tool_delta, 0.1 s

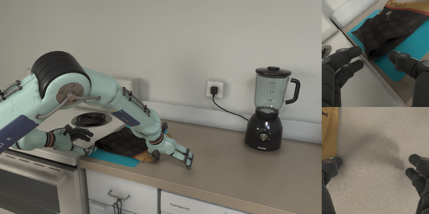R 53 538 921, 36 78 51, 89 -13 -44, 129, tips 0 -76 177, 15 75 178, -15 75 178. L -308 519 1028, 66 38 65, 53 38 -76, 49, tips 0 37 176, 15 -35 178, -15 -36 178. Camera 569, 0 32 95, 100 -1 0

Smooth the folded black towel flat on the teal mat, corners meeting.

R499494500499500499501t500499499i500500500m500501500 L500500500500500500499t500500500i500500500m500500500
